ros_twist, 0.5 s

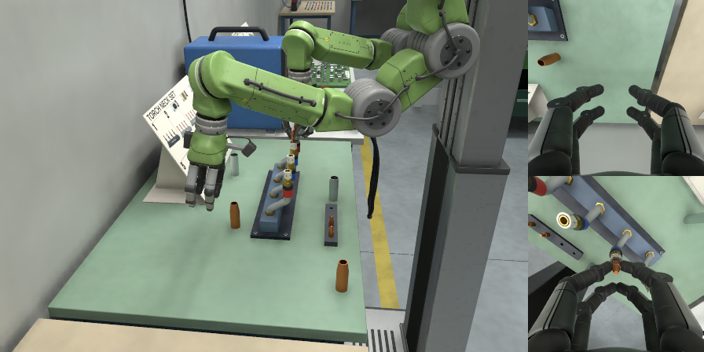R 301 -81 187, 0 0 -100, 66 -75 0, 7, tips 18 -11 146, 18 12 146, -18 6 146, -18 -5 146. L 470 305 199, 17 0 -99, 0 100 0, 34, tips 18 25 147, 18 -25 146, -18 -25 146, -18 25 146. Base. Camera 230 1089 652, 13 -88 -45, -99 -13 -3

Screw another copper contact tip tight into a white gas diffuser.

right_twist: {linear: {x: -0.002, y: 0.009, z: 0.000}, angular: {x: 0.00, y: 0.00, z: -0.55}}
right_gripper: {position: 0.000}
right_thumb: {thumb_x: 0.000, thumb_y: 0.013, thumb_z: -0.008}
right_index: {index_x: 0.000, index_y: -0.018, index_z: -0.012}
right_middle: {middle_x: 0.000, middle_y: -0.017, middle_z: -0.012}
right_ring: {ring_x: 0.000, ring_y: 0.017, ring_z: -0.012}
left_twist: {linear: {x: 0.000, y: 0.000, z: 0.000}, angular: {x: 0.00, y: 0.00, z: 0.00}}
left_gripper: {position: 0.034}
left_thumb: {thumb_x: 0.000, thumb_y: 0.000, thumb_z: 0.000}
left_index: {index_x: 0.000, index_y: 0.000, index_z: 0.000}
left_middle: {middle_x: 0.000, middle_y: 0.000, middle_z: 0.000}
left_ring: {ring_x: 0.000, ring_y: 0.000, ring_z: 0.000}
cmd_vel: {linear: {x: 0.000, y: 0.000}, angular: {z: 0.000}}
